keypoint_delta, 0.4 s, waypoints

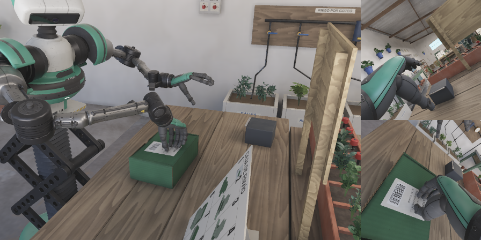R -38 527 961, 1 100 0, 47 -1 88, 19, tips 16 31 123, 21 63 124, 4 67 124, -12 69 121, -28 72 109. L 88 423 1229, 75 61 -24, -58 79 19, 96, tips 15 12 123, 21 -105 124, 4 -106 126, -13 -107 122, -28 -103 103. Base. Camera 1406, 0 41 91, 100 0 0

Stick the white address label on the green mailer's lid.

R501505501501501504497501496t500505500i500499500m500497501r500494500l500493500 L502501500499500501499500501t500501501i500500500m500500500r500500500l500498500 B500500500
